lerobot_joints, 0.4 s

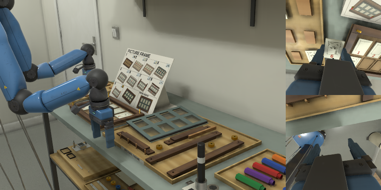R joints 26 9 104 0 -113 -48, 442 -394 941, 0 0 -100, 36 -93 0, 94. L joints 15 6 104 0 -109 6, 453 315 914, 0 0 -100, 36 -93 0, 55. Torso joints 761. Base. Camera 365 -1520 1470, 19 93 -31, 97 -22 -5
{"right_j1.pos": 26.3, "right_j2.pos": 9.5, "right_j3.pos": 103.6, "right_j4.pos": 0.1, "right_j5.pos": -113.0, "right_j6.pos": -47.7, "right_grip.pos": 100, "left_j1.pos": 14.7, "left_j2.pos": 5.6, "left_j3.pos": 103.5, "left_j4.pos": -0.2, "left_j5.pos": -109.0, "left_j6.pos": 6.4, "left_grip.pos": 59, "t1.pos": 761.5, "forward.pos": 0.0, "left.pos": 0.0, "turn_left.pos": 0.0}

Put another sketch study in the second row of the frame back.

{"right_j1.pos": 26.3, "right_j2.pos": 9.5, "right_j3.pos": 103.6, "right_j4.pos": 0.2, "right_j5.pos": -113.0, "right_j6.pos": -47.7, "right_grip.pos": 100, "left_j1.pos": 3.5, "left_j2.pos": 3.0, "left_j3.pos": 106.6, "left_j4.pos": 0.1, "left_j5.pos": -109.7, "left_j6.pos": 17.2, "left_grip.pos": 53, "t1.pos": 761.5, "forward.pos": 0.1, "left.pos": 0.0, "turn_left.pos": 0.0}
